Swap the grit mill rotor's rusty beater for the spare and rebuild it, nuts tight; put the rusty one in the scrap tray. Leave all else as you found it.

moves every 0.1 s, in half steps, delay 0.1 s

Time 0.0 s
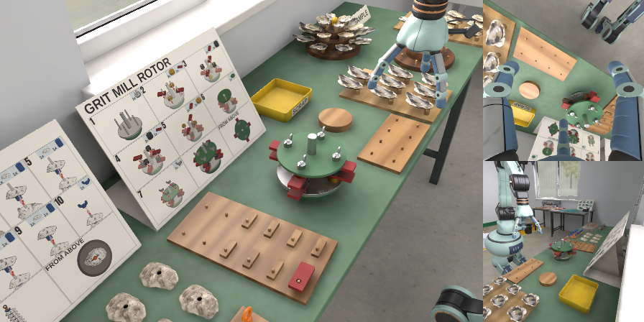C540 R583620453500600500441500419142t500418647i571541647m429541647e620520384

hold
B500499500
B501496501
B503491503
B504486504
B506482505
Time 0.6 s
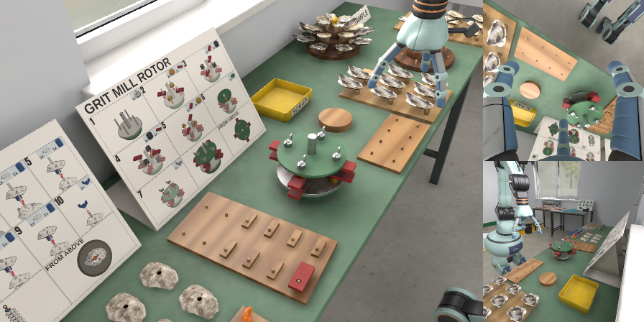C540 R583620455500600500442500419142t500418647i571541647m429541647e621520387

B507478506
B508474508
B509471509
B509468509
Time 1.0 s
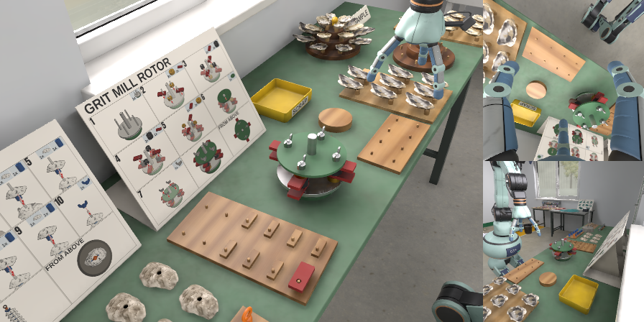C540 R585620463500600500443500418142t500418647i571541647m429541647e624520397

B510466510
B511464511
B512463511
B512462511
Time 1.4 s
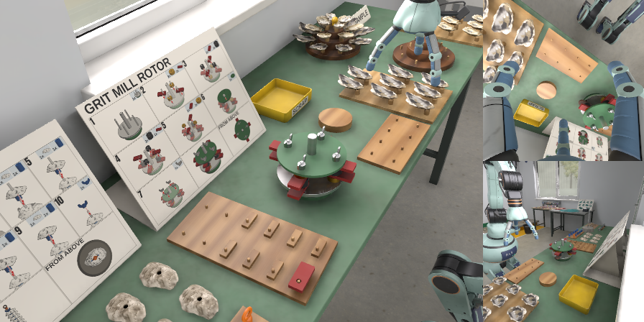C540 R587620477500600500446500416142t500418647i571541647m429541647e628520412

B512462511
B511463511
B511464511
B510465510
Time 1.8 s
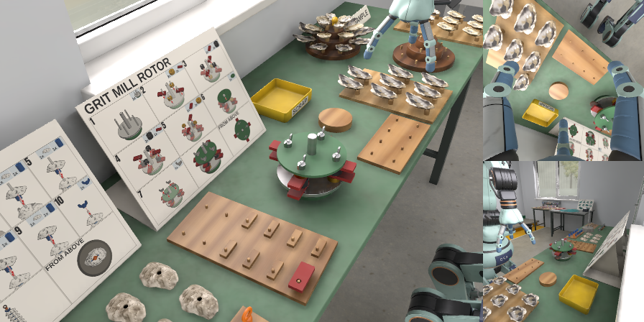C540 R589620491500600500449500414142t500418647i571541647m429541647e632520428

B510468509
B509469509
B508473508
B507476507
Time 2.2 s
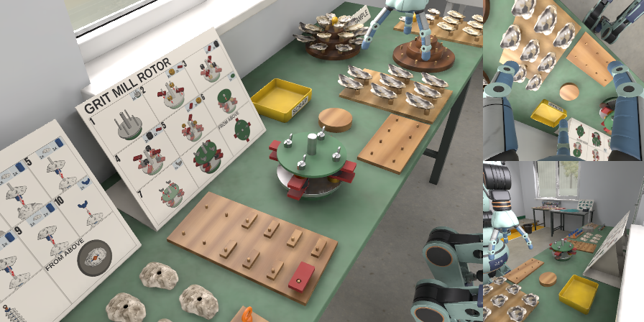C540 R590620505500600500451500413142t500418647i571541647m429541647e635520441

B506480506
B505484505
B504488504
B502493502
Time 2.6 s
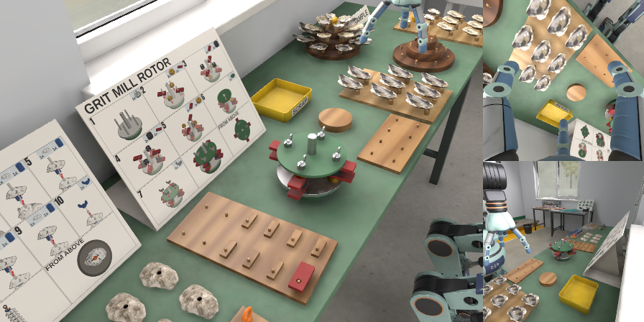C540 R590620512500600500453500412142t500418647i571541647m429541647e636520448

hold
hold
hold
hold
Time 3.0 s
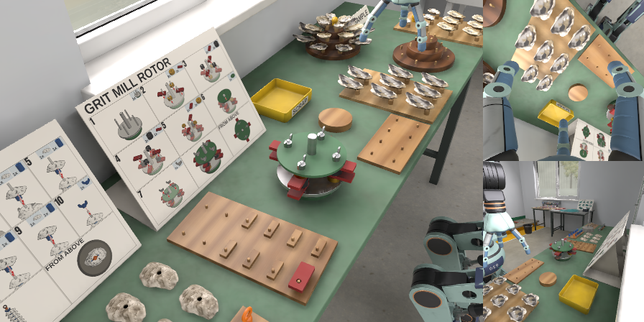C540 R590620512500600500453500412142t500418647i571541647m429541647e636520449

hold
R484502487500514500500t500512500i490494500m510494500
R465506471500532500500
R444510457500550500500t500511500i490495500m509495500
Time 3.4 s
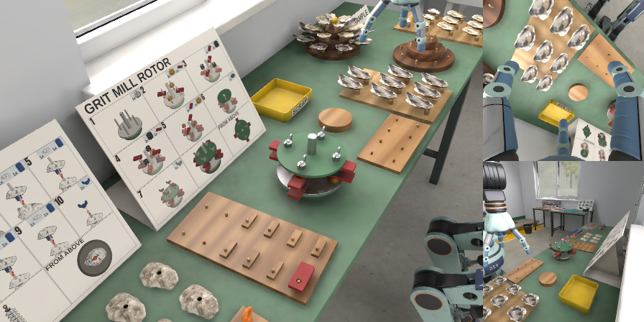C540 R588620510500600500446500416136t500424647i566538647m434538647e636520449

R430514445500564500500t500507499i491495499m509495499
R423514438500572500500t500506500i491495500m509495500
R420514436500574502500t500505500i491494500m509495500
R418516435498574502500t500506500i490494500m510494500
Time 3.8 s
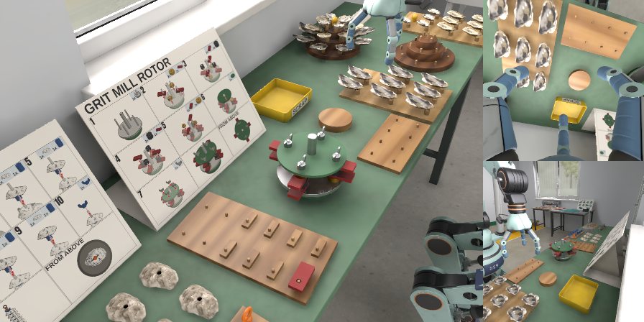C540 R571624496501600501410501456109t500435647i553531647m447531647e631521448

R420516434498574502500t500507500i490494500m510494500
R420516434498574502500t500508500i496498500m508495500
R418514433498574502500t500508500i496498500m504498500
R420514434498574500500t500508500i497499500m503499500
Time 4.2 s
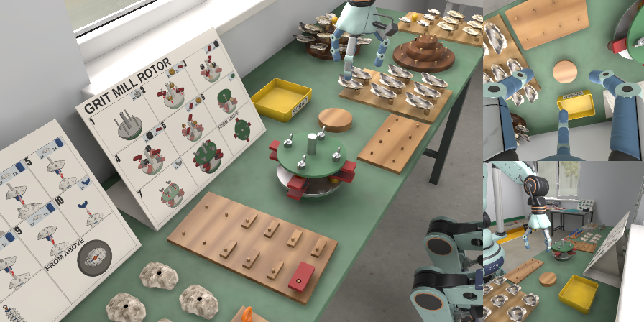C540 R553627482500600500400500510090t500444647i545526647m456525647e623525448

R418516435500576500500t500499500i496498500m504498500
R418516435500576502500t500509499i483490497m518490497
R419516438498572502500t500503500i499499500m500499500
R426514443498568502500t500504500m497502500
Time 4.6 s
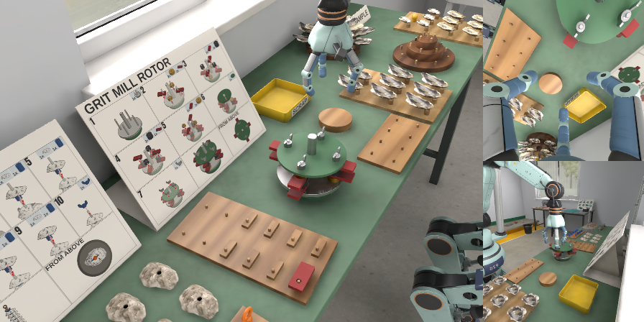C540 R538630470501600500417500556073t500449647i536521646m465520646e611531447

R435514450500560502500m491505501
R451510462500544502500
R467508473498530502500
R486504488498516502500
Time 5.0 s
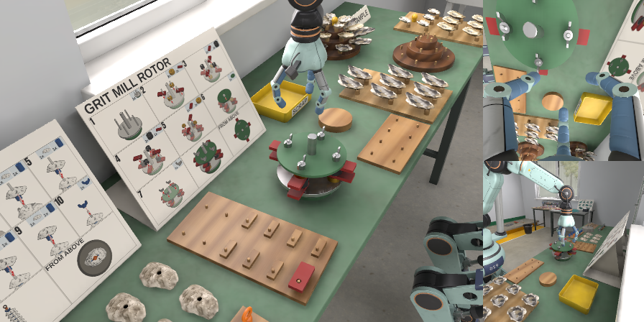C540 R525632460501600500445500583081t500451647i542524647m458524647e603536445

R496500499
hold
hold
hold
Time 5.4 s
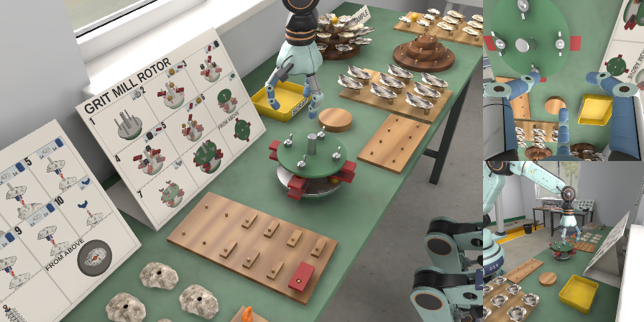C540 R524632459500600500448500586081t500451647i542524647m458524647e603536445

R502512500
R502526502
R501540504
R499546504
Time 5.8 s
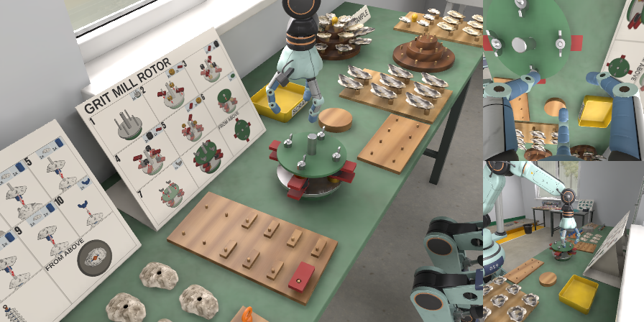C540 R524637460500600500448500586081t500451647i542524647m458524647e602538445

R500544502
R504534497
R511520480
R520506462
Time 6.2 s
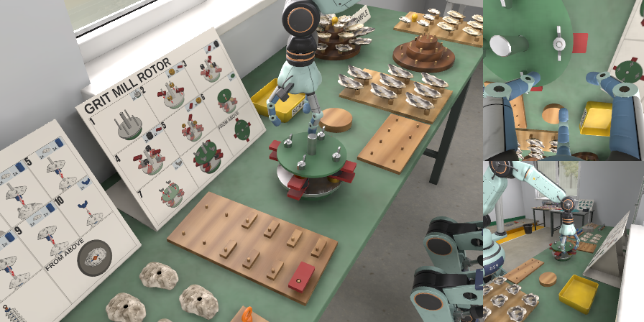C540 R525645457500600500448500586081t500451647i542524647m458524647e600539445

R536500470
R549500490
R548498518
R533498537t500497500
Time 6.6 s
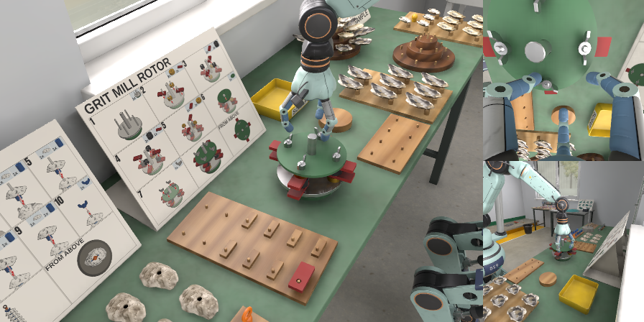C540 R533645456499600500449500586081t500452647i542524647m458524647e605534444

R508500547
R482500548
R461500533
R449500509t500503500
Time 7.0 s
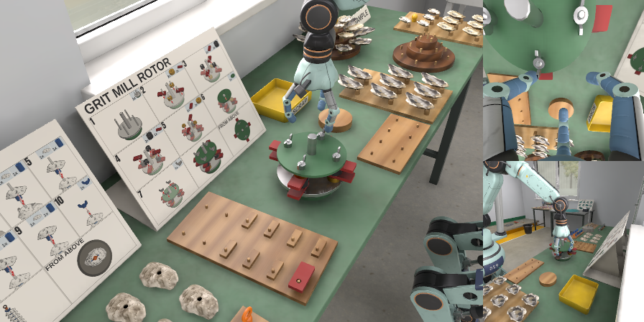C540 R531645464500600499448500586084t500447647i542524647m458524647e603537448

R454500481t500505500
R467498461t500505500
R491498449t500503500
R518500450
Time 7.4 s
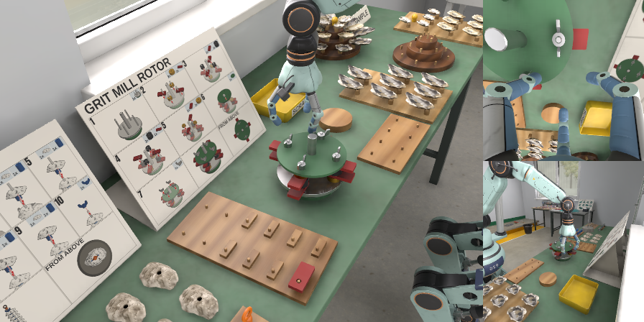C540 R525645457500600500448500585078t500455646i542524647m458524647e600539445

R539500469t500498500
R551498491t500496500
R548498520t500495500
R531500541t500495500
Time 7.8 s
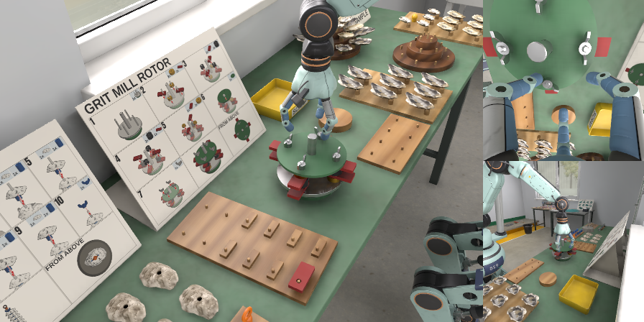C540 R535644457499600500448500586081t500451646i542524647m458524647e606534444

R504500550t500496500
R480500548t500499500
R461500531
R450500506t500504500
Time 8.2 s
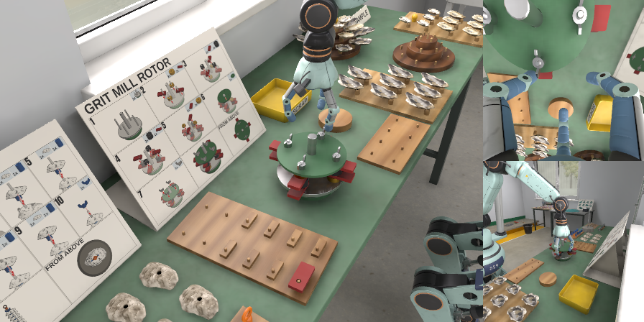C540 R530644465500600499448501586085t500446646i542524647m458524647e603537448

R454500479t500505500
R469500459t500506500
R494500450
R519500454
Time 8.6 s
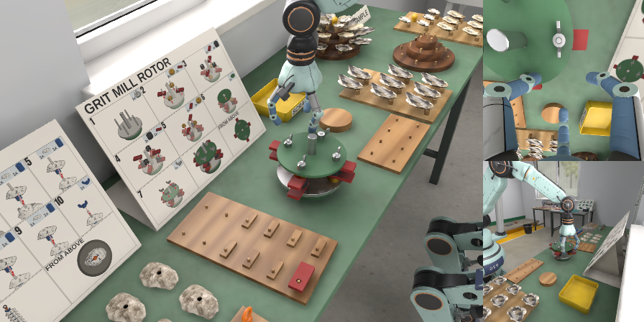C540 R525644458500600500448500585079t500454646i542524647m458524647e600539445

R540500471
R549500492t500496501
R544498519t500495501
R531498539
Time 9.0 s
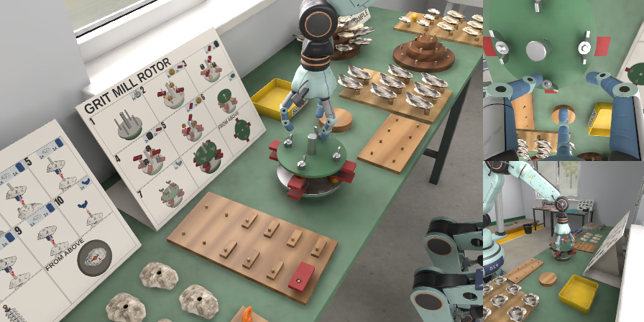C540 R533644456499600500448500586080t500452647i542524647m458524647e606534444

R506500550t500497500
R482502548
R460502529
R448500505t500504500
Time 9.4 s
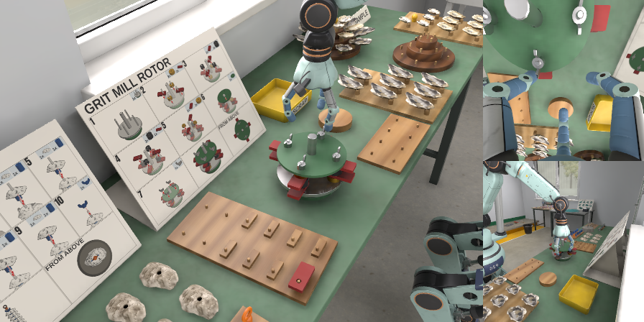C540 R531644465500600499448501586084t500447647i542524647m458524647e603537448

R454498479
R469498459t500505500
R496500450t500503499
R521500454t500500499
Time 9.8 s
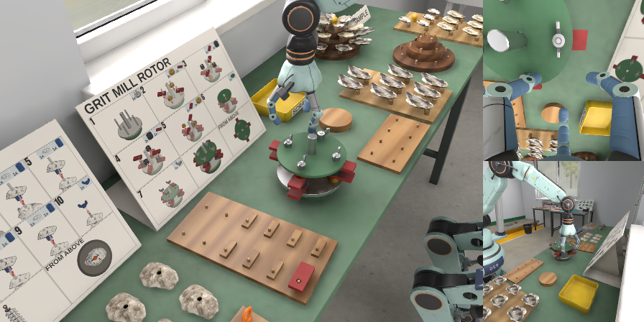C540 R525644458500600500448500585079t500454647i542524647m458524647e600539445

R540500473
R552498493t500496500
R544498521t500495501
R529498542t500495501
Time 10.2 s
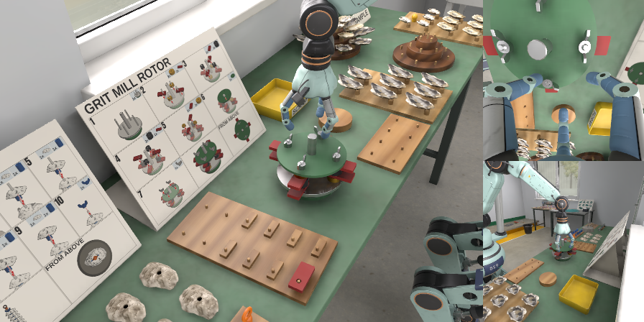C540 R534644456499600500448500586080t500453646i542524647m458524647e606534444

R503498552t500496501
R479500546t500499500
R458500527
R450500504t500504500
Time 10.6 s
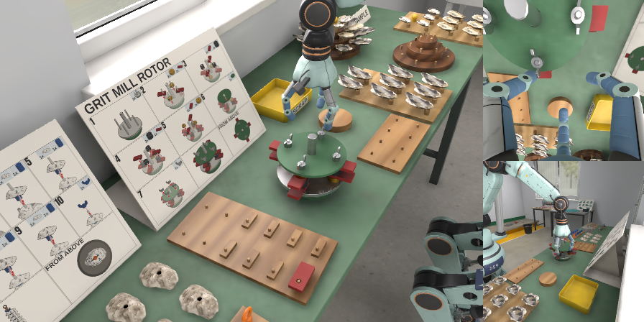C540 R531644465500600499448501586085t500446647i542524647m458524647e603537448

R454500479t500505500
R471500458t500506500
R497500448
R520500452
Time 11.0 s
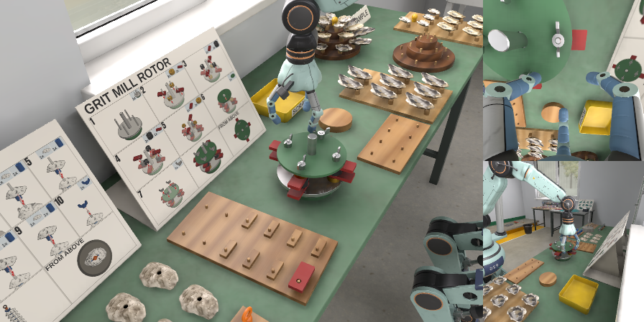C540 R525644457500600500448500585079t500455646i542524647m458524647e600539445

R538500475t500498500
R544500499t500496500
R532500507
hold
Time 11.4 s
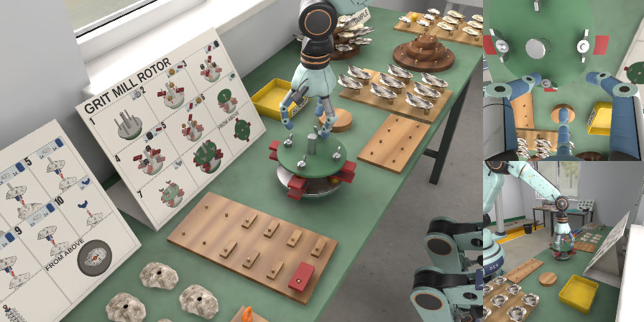C540 R533644455499600500448500586081t500452646i542524647m458524647e605534444

hold
hold
hold
R508506487t500506500i495497500m505497500
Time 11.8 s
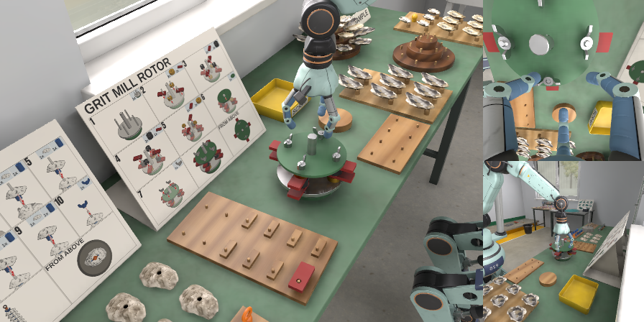C540 R533644455500600500448500586081t500452646i542524647m458524647e605534444

R514512473t500512500i490494500m510494500
R517512469t500512500i490494500m510494500
R514510473t500512500i489494500m511494500
R508506485t500512500i489494500m511494500
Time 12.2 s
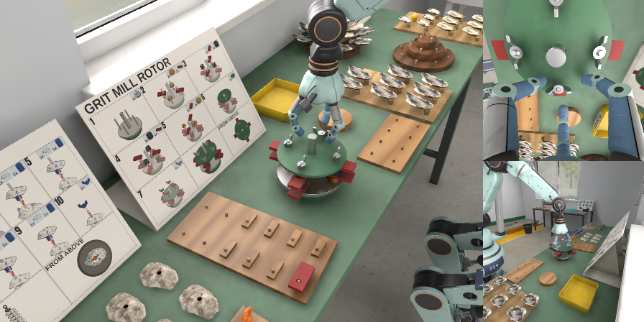C540 R536646450500600500448500586058t500464647i532518647m467519647e606533442

R503502495t500512500i489494500m511494500
Rt500512500i489494500m511494500
Rt500512500i489493500m511493500
Rt500512500i489493500m511493500
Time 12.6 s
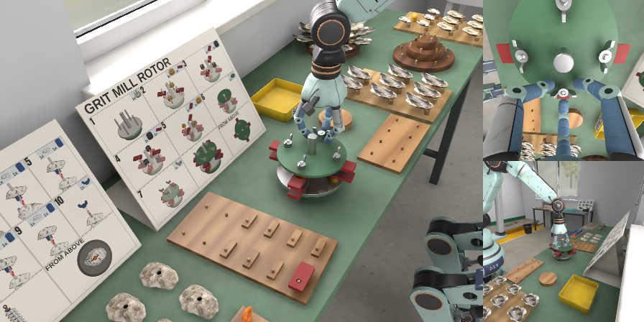C540 R536646449500600500448500586025t500481647i518510647m481511647e607533442

Rt500502500i497498499m503498499
Rt500505498i492496497m507496497
Rt500502499i497499499m502499499
Rt500506499i493496498m507496498
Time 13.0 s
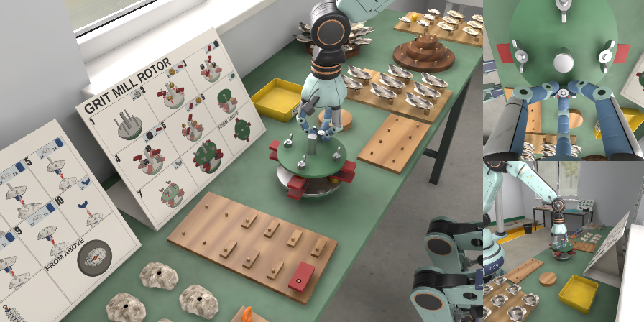C540 R536646449500600500448500586015t500485646i513507646m486508646e607533442

R500498500500496500500t500504499m506497498
R500496500500472500500t500504498i494497497m507496497
R500492500500452500500t500504498i494498497
R500484500500460500500
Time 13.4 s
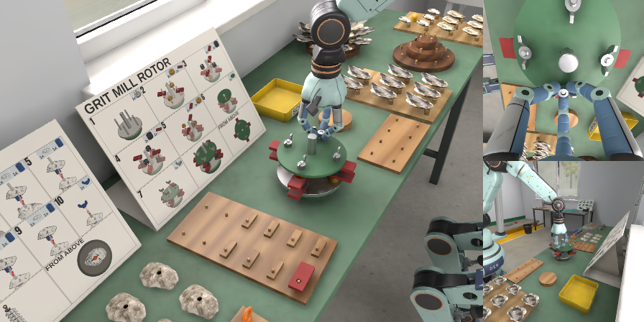C540 R536645449500600500430500572013t500486646i512506646m486508646e607533442

R500472500500478500500t500505498i493498497m508495496
R496454503500480500500t500504498i494499497m507496496
R491444508500470500500i495499498m507496497
R482458515500448500500
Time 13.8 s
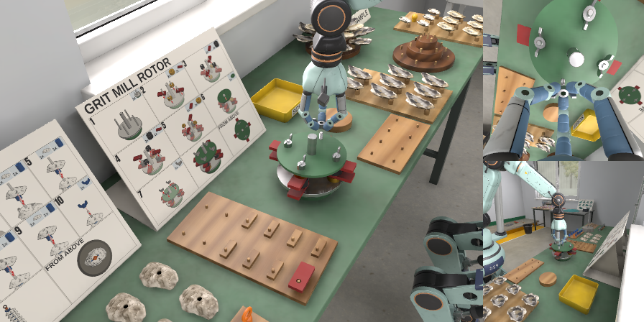C540 R535635450499600500417500556013t500486646i512506646m486508646e610530442

R475484522500428498500i494498498
R470500525502418498500i493498497m508495496
R469502523500416500500t500505498i492497496m509495495
R471500523500416500500
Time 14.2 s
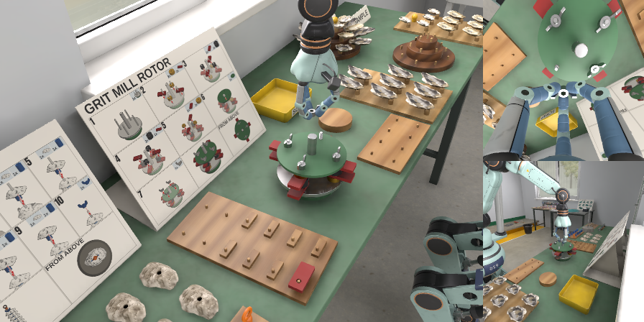C540 R529635454501600500400501506013t500486646i512506646m486507646e606533443

R472500525500418500500
R469500523500416502500
R471500523500416502500
R471500523500418500500
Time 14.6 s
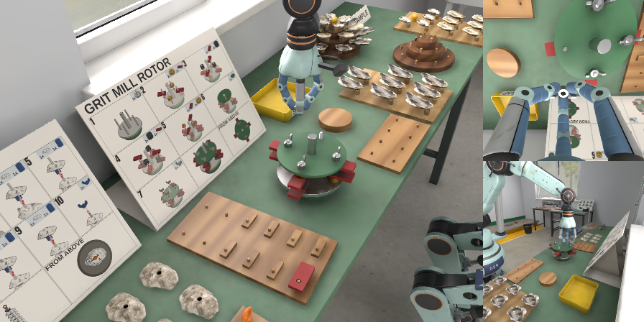C540 R523634460500600500416500446012t500486646i512506646m487507646e602537445

R471502523500416500500
R469500523500416500500
R471500523500418500500
R471500523500418502500
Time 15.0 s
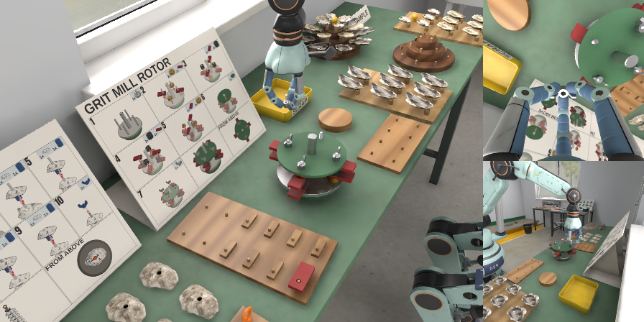C540 R516634465501600499470500405012t500486646i512506646m487507646e596543448

R473502523500418502500
R473510523500420500500
R475522520500428500500i492499497
R484542513500454502500
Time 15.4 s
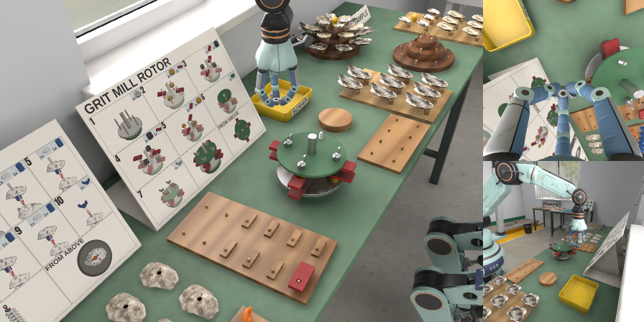C540 R511638470501600499525499403012t500486646i512506646m487507646e591549450

R495558505502480502500
R500566502t500504498i494499497m508495496
R500566500t500502499i495499498m507496497
R500566500
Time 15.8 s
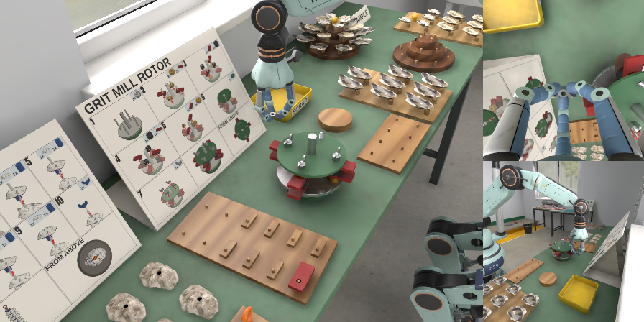C540 R510650470501600500529500404013t500486646i512507646m486507646e588554451

R500564502
R500564502m508495496
R498560500
R500552498
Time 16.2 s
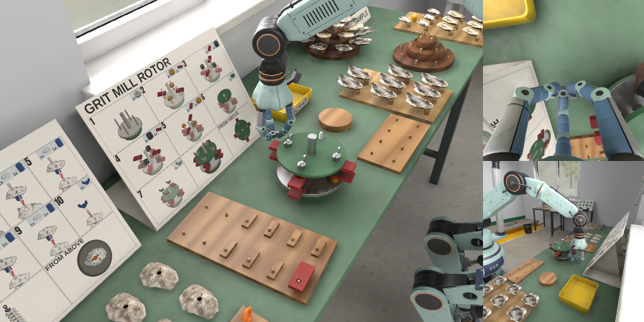C540 R510665470501600500529500404013t500486646i512507646m486507647e584560452

R500540500
R500520500
hold
hold
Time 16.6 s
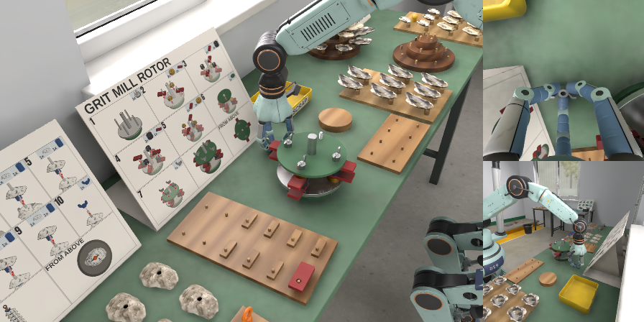C540 R510669470500600500529500404013t500486646i512507646m486507647e583562452

R500500500
Ri497500499m507497497
Rt500501500i499500500m502499499
R500496500t500499500i501501500m499500500
R500480500t500496500i503502500m497501500
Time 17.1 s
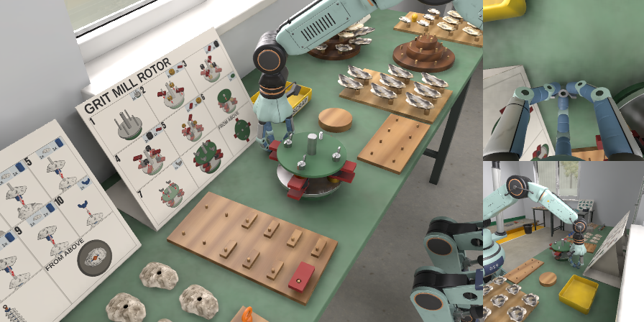C540 R510669470500600501529500404014t500485646i512507646m486508647e583562452

R500456498498500500500t500494500i504503500m496502500
R499430494498506500500t500482500i515509500m485509499
R496412488500514500500t500473500i524514500m477514499
R492402479500524500500t500473500i525515500m476514500
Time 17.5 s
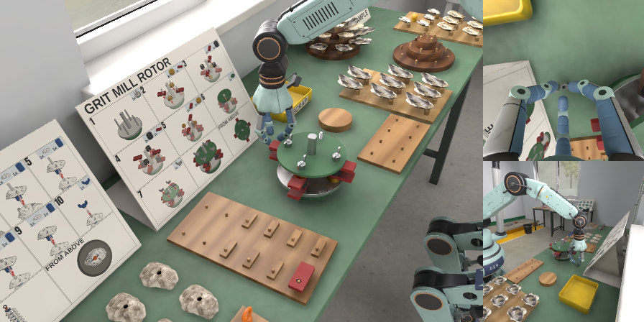C540 R510655469500600500524500403043t500469647i524514647m474514646e587556451

R491404469500534500500
R489414457500550498500m492505500
R485428446500562498500t500497500i504502500
R482458438500570500500
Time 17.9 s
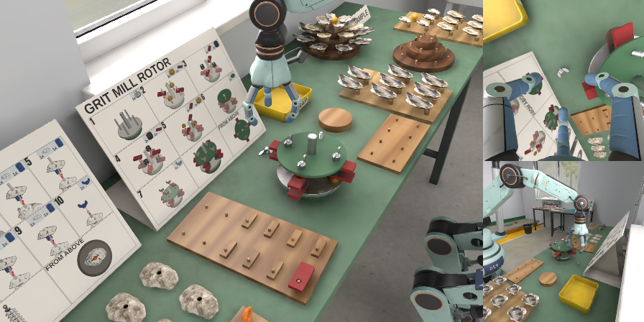C540 R508638462500600500495500400080t500452646i541524646m458524647e590550446

R479486433500576500500
R479500433498580498500
R481502432498578500500
R484504438500572500500
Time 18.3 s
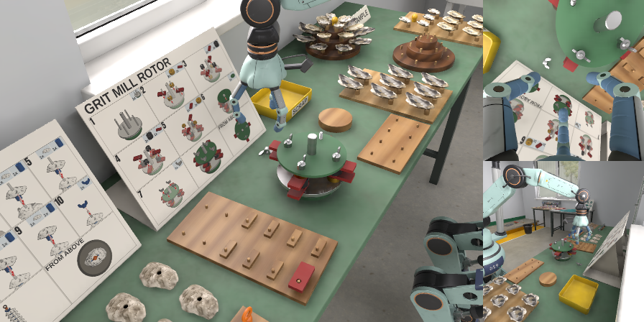C540 R503635446500600500436500423081t500451646i542524647m458524646e587551440

R487508445500564500500
R490520465500542500500
R495526483498520500500
R499520496498506500500
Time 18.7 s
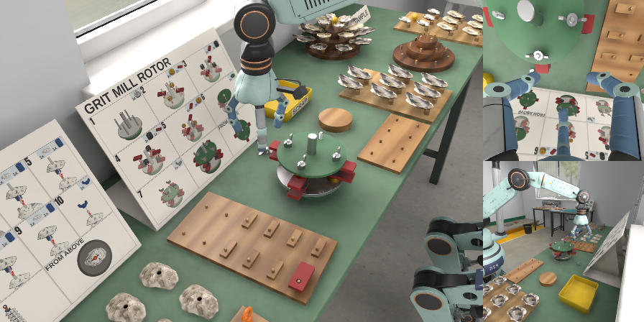C540 R501638437500600500415500448081t500451646i542524647m458524646e585554436

hold
hold
hold
hold
R500510500
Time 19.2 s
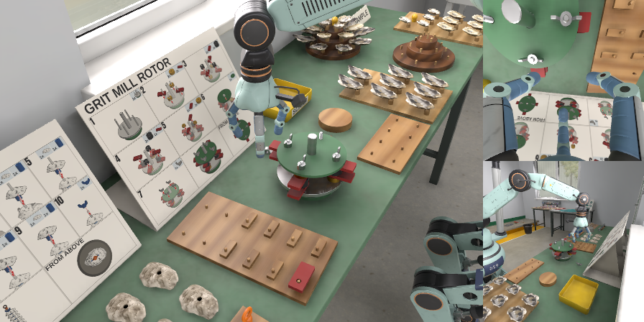C540 R501639437500600500415500448081t500451646i542524647m458524646e585554436

R500522500
R500528500
R501526496
R511516478
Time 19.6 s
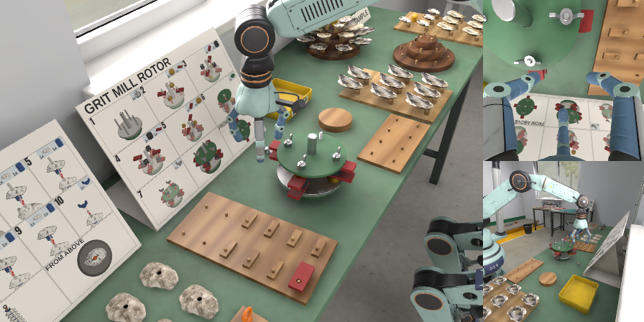C540 R501644437500600500415500448081t500451646i542524647m458524646e584556436

R524506464
R540498471
R551498491
R546498519
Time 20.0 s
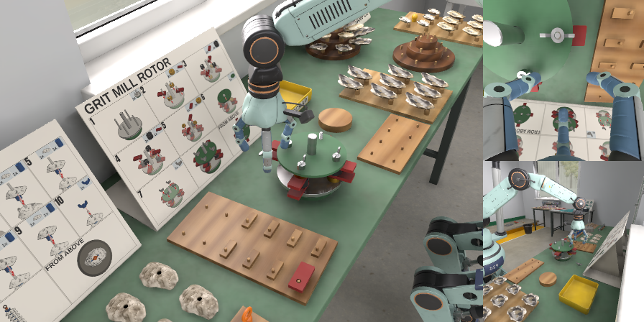C540 R508645432500600500415500448080t500453646i542524647m458524646e589549435

R529500542
R502500550t500496501
R480500548
R460500527t500496500
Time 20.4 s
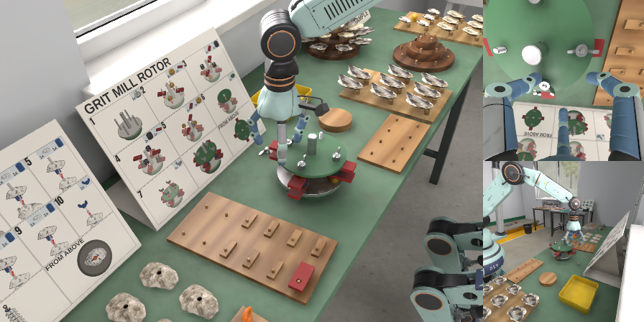C540 R510645441500600499415500448082t500451647i542524647m458524646e590548439

R450500504t500498500
R456500477
R471500458t500503500
R498500450t500505500
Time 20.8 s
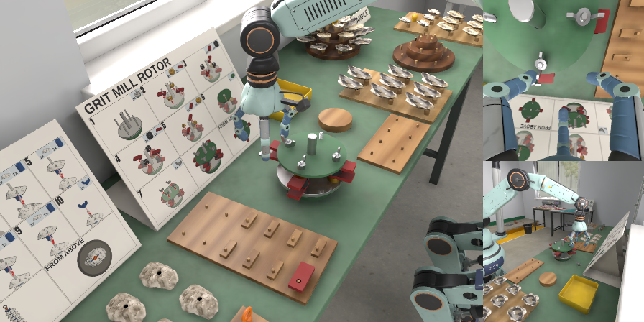C540 R502645439501600500415500448085t500446647i542524647m458524646e584555437

R523500454t500506500
R544500472t500506500
R554502497500502500500
R545500525
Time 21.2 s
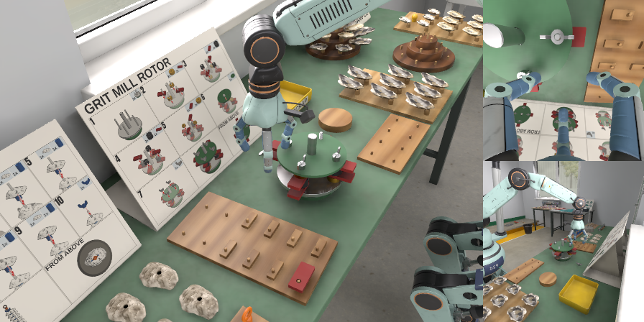C540 R509645432500600500415500448079t500455647i542524647m458524646e589548435

R528500544t500498500
R498500551t500496500
R473498543t500495500
R455498522t500495500
